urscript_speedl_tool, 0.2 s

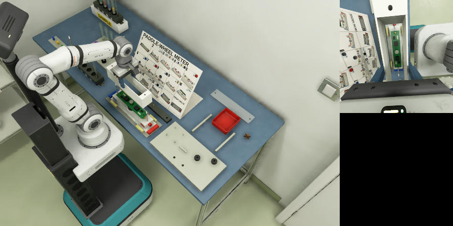R -196 1118 939, 0 100 0, -72 0 -69, 58. Base. Camera 1356, 0 83 56, 100 0 0

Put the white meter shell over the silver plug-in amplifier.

speedl(in_tool([0.000, 0.000, 0.082, 0.00, 0.00, 0.00]), a=5)
rq_move(141)
set_base([0.000, 0.000, 0.00])
